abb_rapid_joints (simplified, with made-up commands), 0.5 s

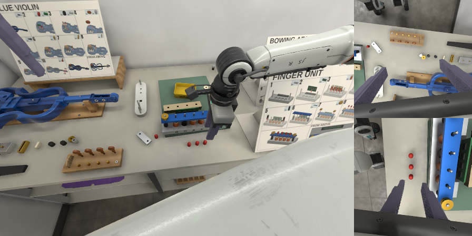R joints 104 61 -112 132 -91 78 2, 337 -233 89, 1 0 -100, 92 -39 1, 41. L joints 112 37 -81 81 -75 115 -131, 483 219 346, 0 0 -100, 0 100 0, 128. Torso joints 400. Base. Head -22 53. Camera 139 -28 511, 56 -22 -80, -37 -93 0
T_ROB_R: MoveAbsJ [104.3,60.7,-112.1,131.7,-91.5,78.1,2.5], v10, fine, tool0;
T_ROB_R: g_MoveTo 41.0;
T_ROB_L: MoveAbsJ [112.0,36.7,-80.6,80.8,-74.9,114.5,-131.0], v10, fine, tool0;
T_ROB_L: g_MoveTo 128.0;
Set_torso [400.5];
Set_base [0.0,0.0,0.0];
Set_head [-21.9,53.0];

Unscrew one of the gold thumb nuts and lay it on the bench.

T_ROB_R: MoveAbsJ [111.7,62.9,-110.2,120.5,-82.2,84.6,37.1], v200, fine, tool0;
T_ROB_L: MoveAbsJ [112.2,36.6,-80.6,80.5,-74.8,114.7,-131.1], v10, fine, tool0;
Set_torso [398.7];
Set_base [-0.1,0.0,0.0];
